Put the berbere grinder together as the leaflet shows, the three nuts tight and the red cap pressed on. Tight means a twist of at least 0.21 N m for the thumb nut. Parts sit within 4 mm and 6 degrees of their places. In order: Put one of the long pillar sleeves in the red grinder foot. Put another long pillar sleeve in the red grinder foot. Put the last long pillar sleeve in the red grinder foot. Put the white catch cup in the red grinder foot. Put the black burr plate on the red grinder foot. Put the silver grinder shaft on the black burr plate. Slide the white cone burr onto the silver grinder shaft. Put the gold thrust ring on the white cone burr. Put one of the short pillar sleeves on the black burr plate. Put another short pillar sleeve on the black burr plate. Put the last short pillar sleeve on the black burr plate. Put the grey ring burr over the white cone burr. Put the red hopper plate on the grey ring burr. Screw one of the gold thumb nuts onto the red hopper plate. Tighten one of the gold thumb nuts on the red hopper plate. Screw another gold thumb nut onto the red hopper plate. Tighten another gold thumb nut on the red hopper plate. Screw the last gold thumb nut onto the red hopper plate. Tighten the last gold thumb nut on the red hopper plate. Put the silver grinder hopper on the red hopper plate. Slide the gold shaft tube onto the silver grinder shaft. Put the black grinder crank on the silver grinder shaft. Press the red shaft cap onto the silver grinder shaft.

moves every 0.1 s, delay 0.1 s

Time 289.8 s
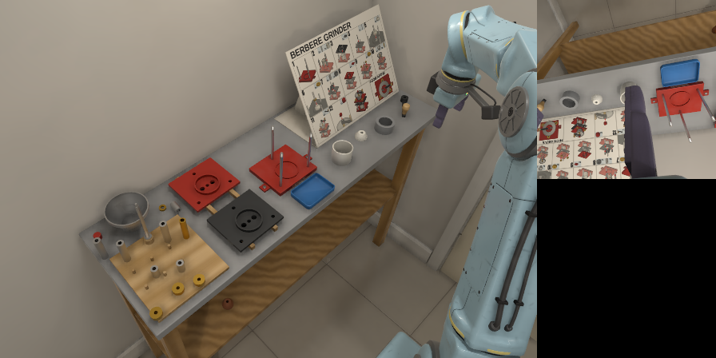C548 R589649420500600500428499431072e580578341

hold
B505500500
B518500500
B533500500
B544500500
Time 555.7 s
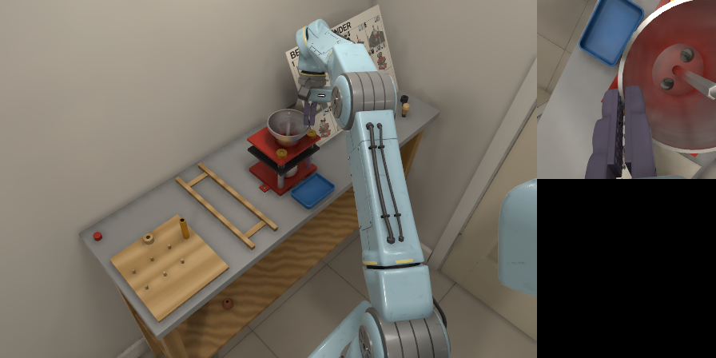C548 R526682458495590457400497507008e542619401

hold
hold
hold
R498492500
R495484498
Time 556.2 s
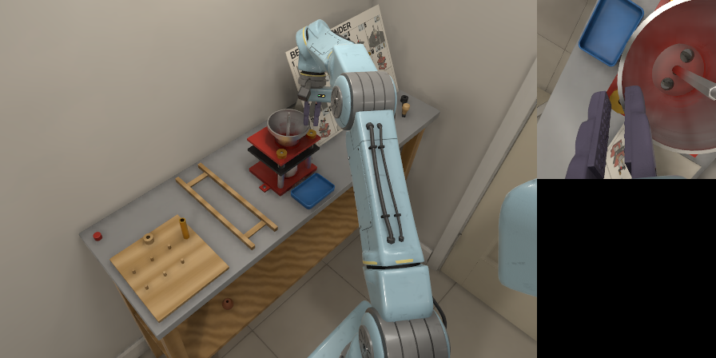C548 R526682458494590457400497507013e542619401

R484482490501502499500
R473485482502504499500
R464492475502506500500e490473480
R459499472503507500500e488474479
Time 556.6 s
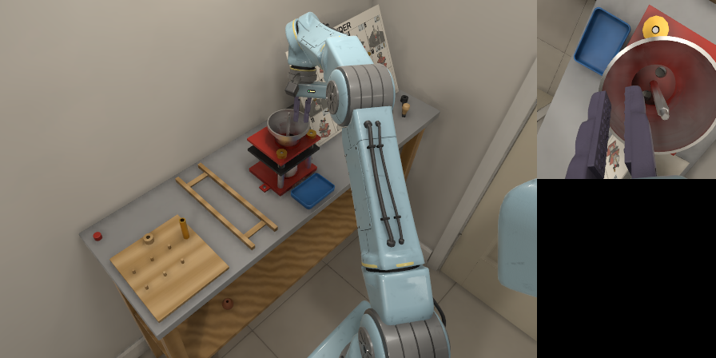C548 R517675453494591459401498511013e538612397

R456504470503508499500
R455506469503508499511
R458509470502507499500
R458510471502507499500
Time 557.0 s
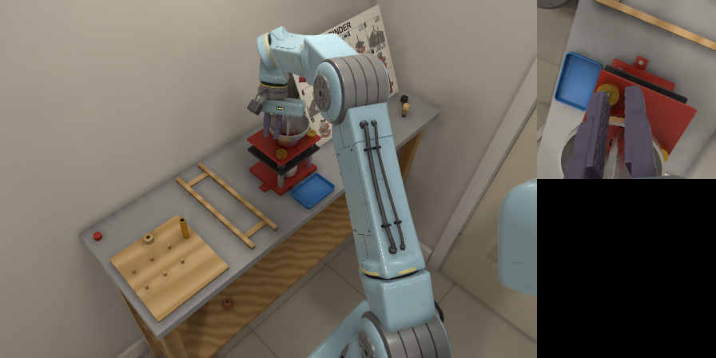C548 R498677439490593464403499523017e532602387

R456512470503508499500
R458513471503508499500
R458514471502507499500
R458515471502507499500
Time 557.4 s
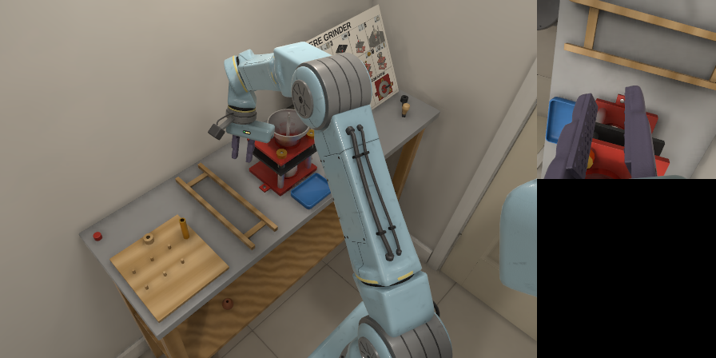C548 R479683426488594469406499534024e523598379

R459517471502507499500
R459518471502507499500
R460520472502507499500
R462522474503507499500
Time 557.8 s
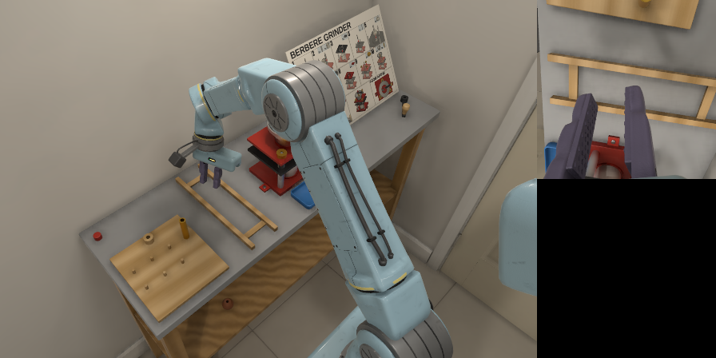C548 R461691413487595473410500544024e512598373

R466524477502506499500
R472524481501504499500
R482521487501503499500
R491517493
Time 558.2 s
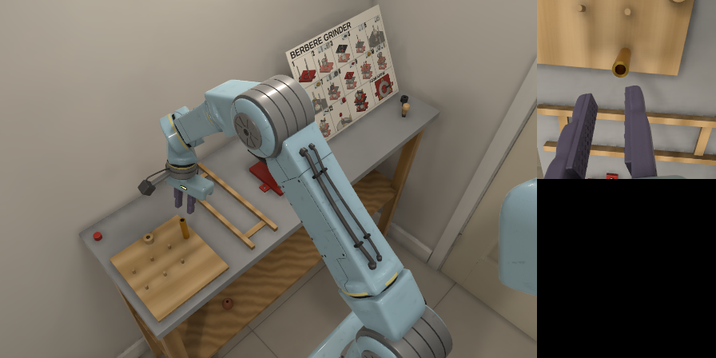C548 R448701404487596477414501551024e501602370

R497509498
hold
hold
hold
R500506500
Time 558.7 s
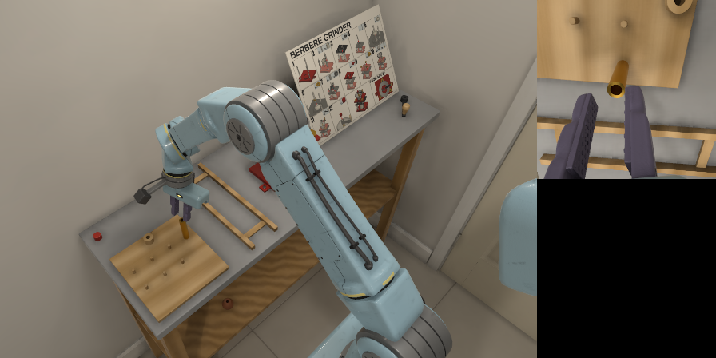C548 R446704403487597477414500552024e499604369

R500512500
R500516500
R501517500
R502514500
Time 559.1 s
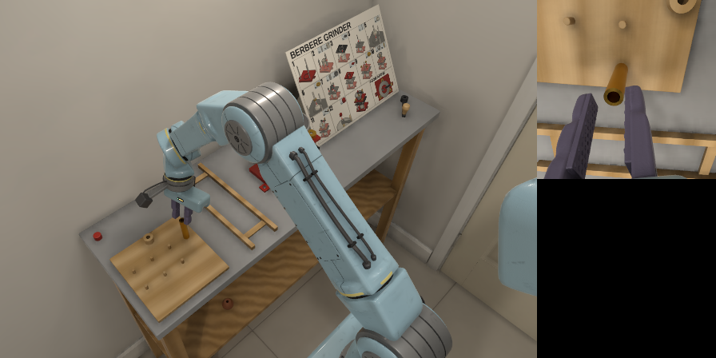C548 R446709403487597477414501552024e497606371

R502510499
R501505499
hold
hold
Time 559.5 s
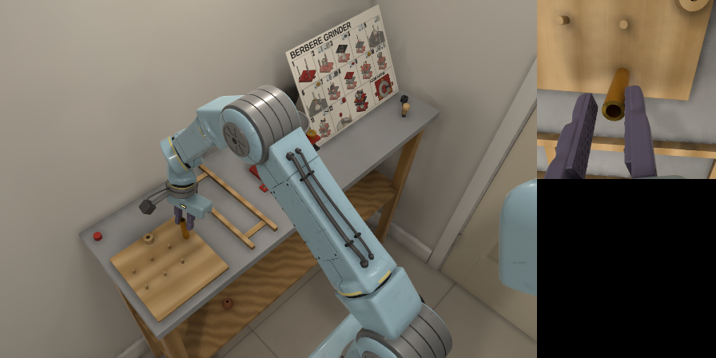C548 R447713403487597477414500552024e497608372

R500500500500500500476
hold
hold
hold
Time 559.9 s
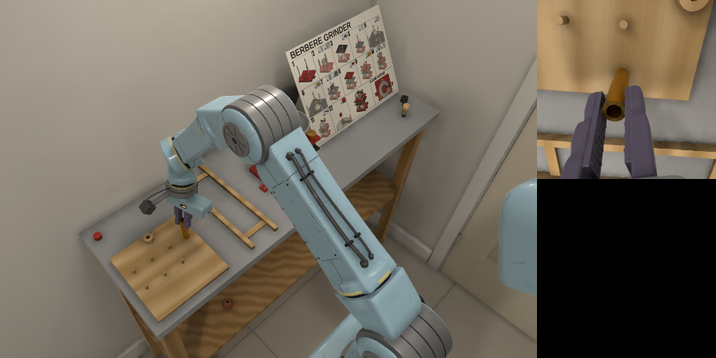C548 R447713403487597477414500552014e497608372

hold
hold
hold
hold
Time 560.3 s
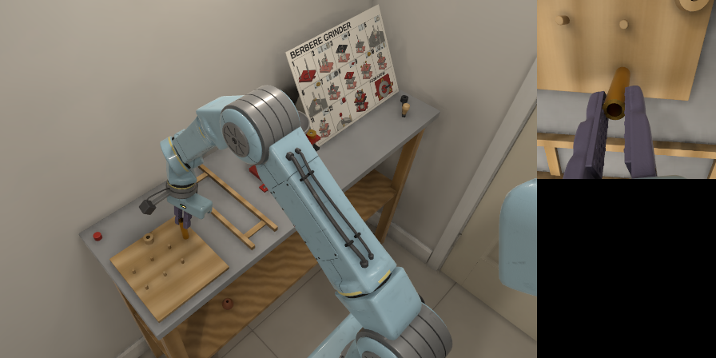C548 R447713403487597477414500552014e497608372

R500490500
R501480501
R509473508e515486498
R518470516
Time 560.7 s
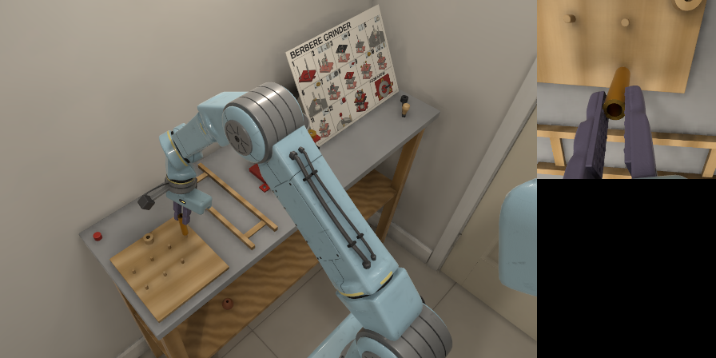C548 R447708403487597477414500552014e498606371

R527468524
R531469526
R533470529
R534471530
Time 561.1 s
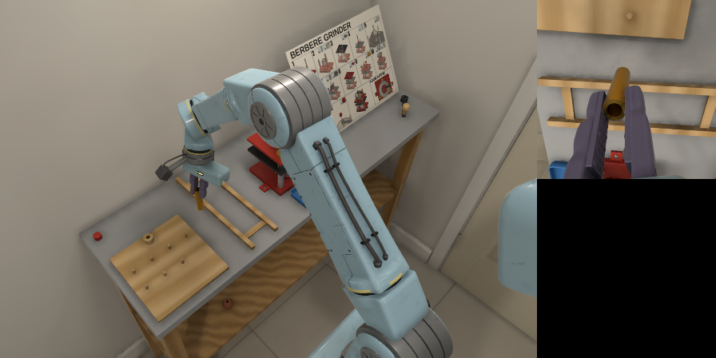C548 R459694413487596477414500552014e507600372

R534471530
R534471530
R534472530
R534474529
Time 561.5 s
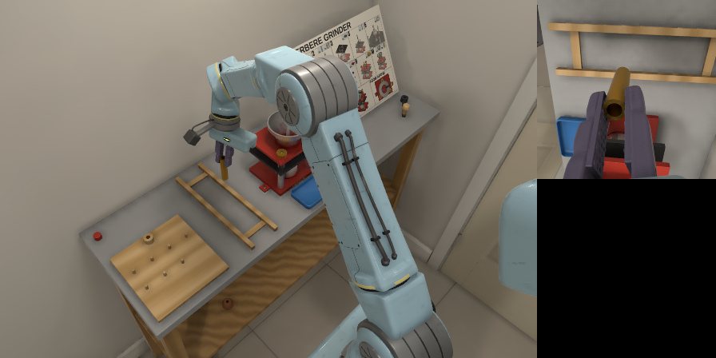C548 R474681427487596477414500552014e517596374

R535473530
R534474530
R535474531
R536475531
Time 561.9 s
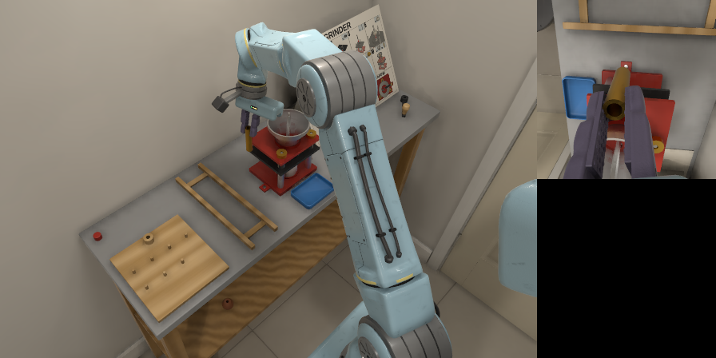C548 R489670440487596477414500552014e525596378

R536476531
R534477530
R532481528
R528486524
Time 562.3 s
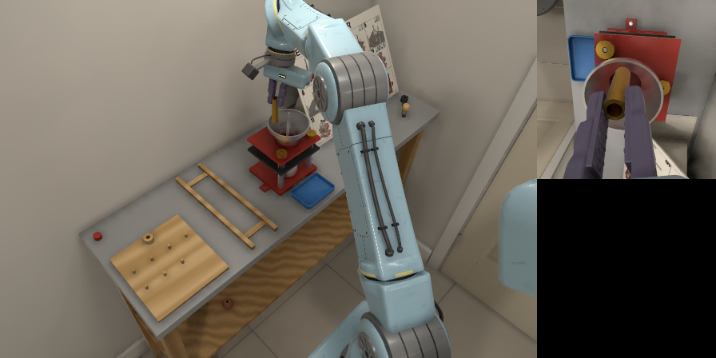C548 R504659454486596477414500552014e531600385

R518497516
R509506509
R503506503
hold
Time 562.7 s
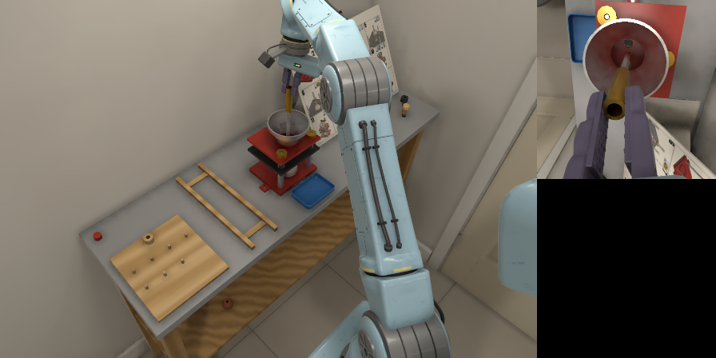C548 R511658460486596477414500552014e535606391

hold
hold
R500502500
R500503500
R500504501
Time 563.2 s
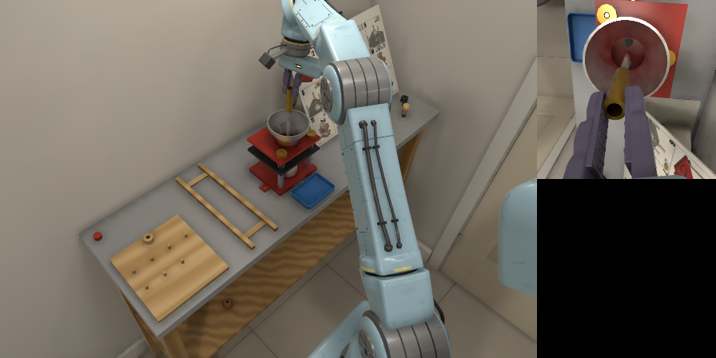C548 R511659460486596477414500552014e535606391

R500505501
R500505500
R500504499
R500503500
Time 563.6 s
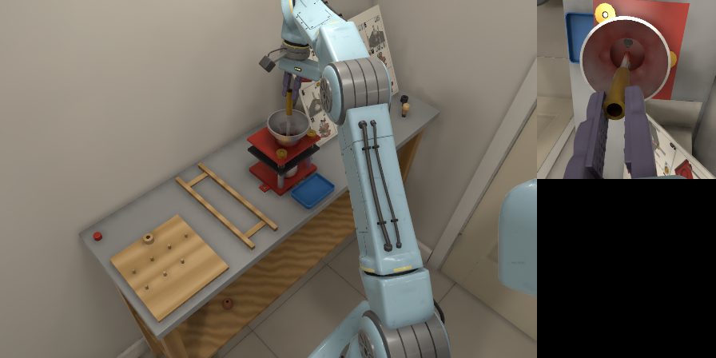C548 R511661460486596477414500552014e535606391

R500504500
R500504500
R500502500
R500501500
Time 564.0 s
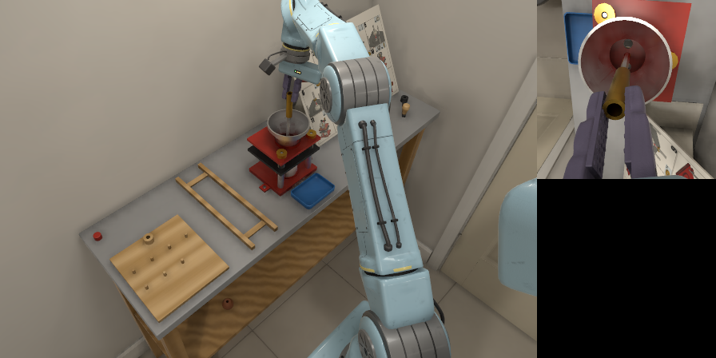C548 R511663460486596477414500552014e535606391

hold
hold
hold
R500508500
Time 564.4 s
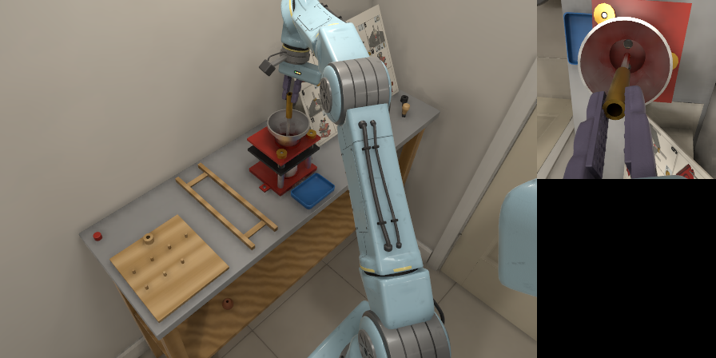C548 R511663460486596477414500552014e535606391

R500518500
R500528500
R500533500
R500531500
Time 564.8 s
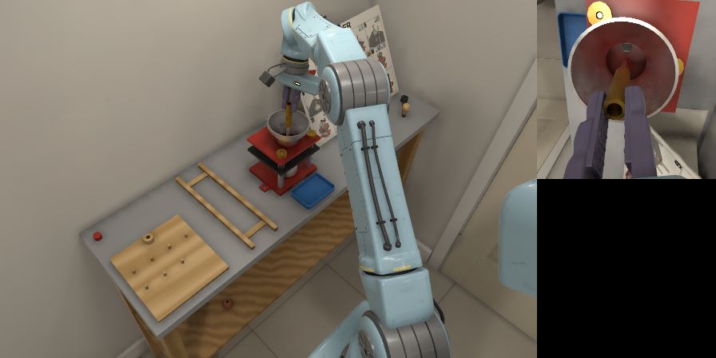C548 R511672460486596477414500552014e535607392

R500526500
R500519500
R500512500500500500515
R500506500500500500508
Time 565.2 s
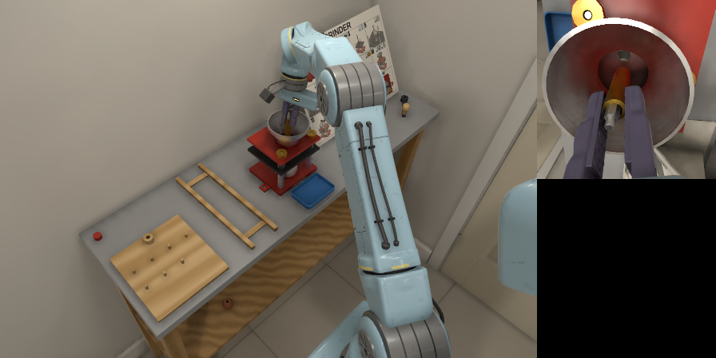C548 R511683460486596477414500552014e534610394

hold
R500500500
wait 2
R499492501
R498482501
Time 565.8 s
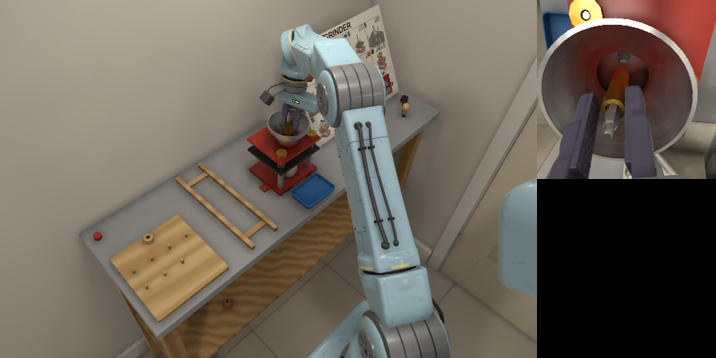C548 R511684460486596477414500552022e534611395

R499472500
R500464500
R501461500
R501464500
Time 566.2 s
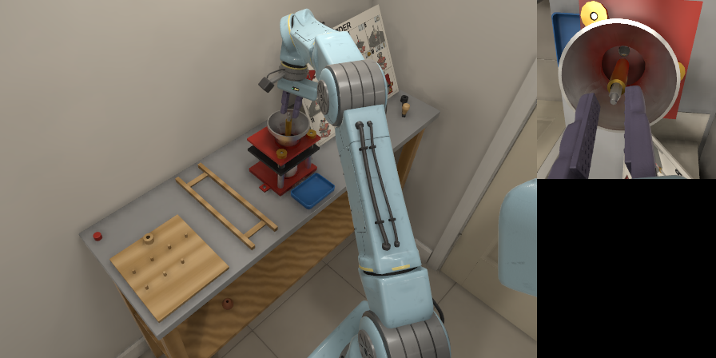C548 R511672460486596477414500552022e534608393

R501475499
R501487499
R501495500
hold
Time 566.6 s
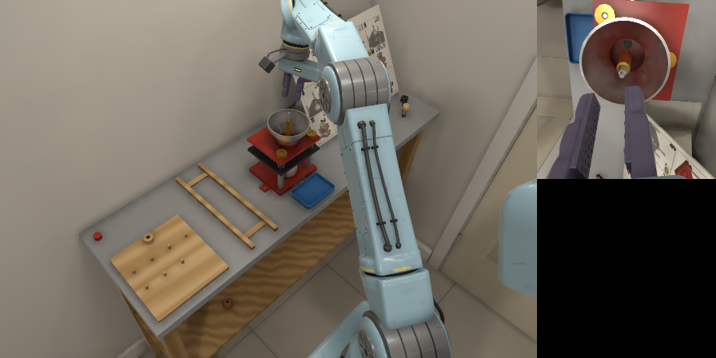C548 R511661460486596477414500552022e534606391

hold
hold
B501500499
B501500494
B500500486
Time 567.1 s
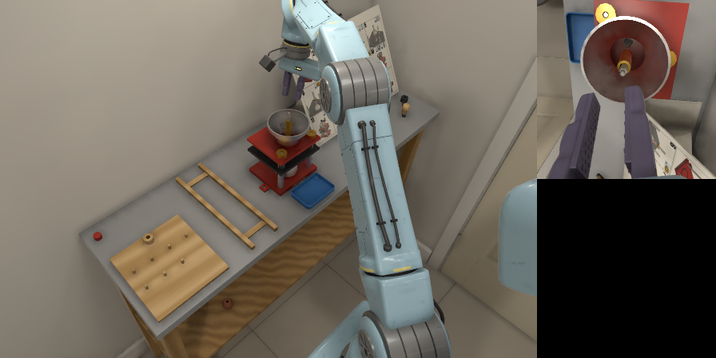C548 R512660460486596477414500552022e535606392

B499500477
B500500467
B500500457
B500500450
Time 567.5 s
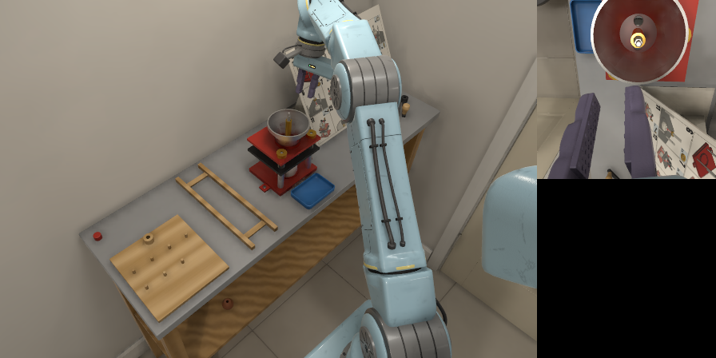C548 R522661463485596478418500557022e541606393

B500500443
B500500435
B500500430
B500500427
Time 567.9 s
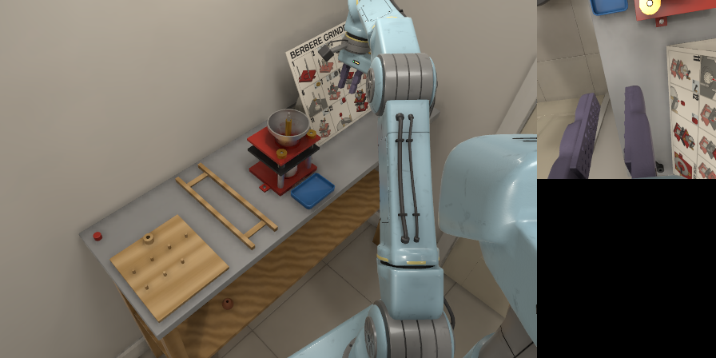C548 R551661468481596481429500571022e557606396

B500500423
R500500500 B500500420
B500500419
B500500420
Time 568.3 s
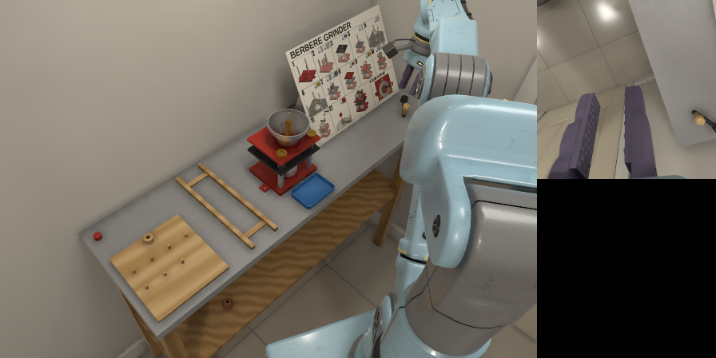C548 R589661467477596486447500585022e578606395

B500500424
B500500427
B500500429
B500500435
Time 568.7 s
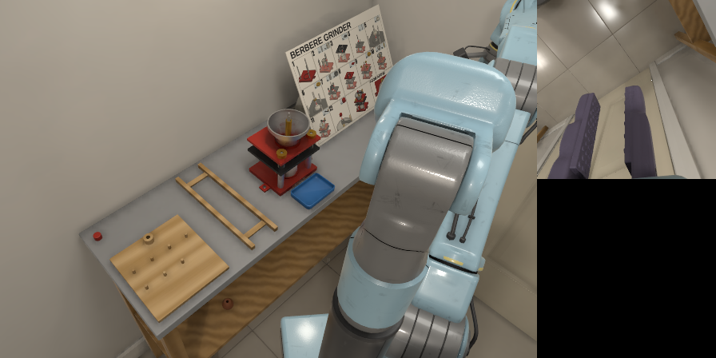C548 R626661456475596492469500595022e599606389

B500500441
B500500448
B500500456
B500500466
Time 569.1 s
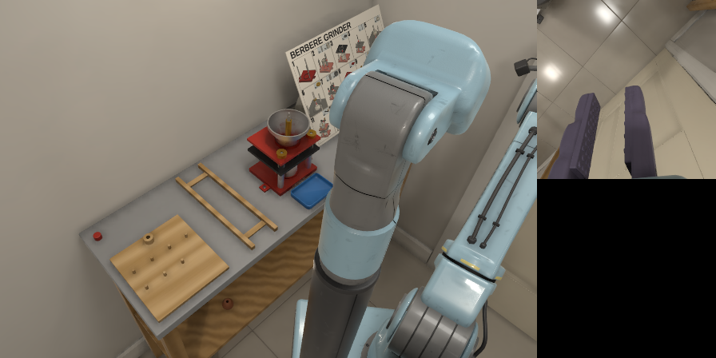C548 R654661442474596496487500599022e615606381

B500500475
B500500485
B500500494
hold
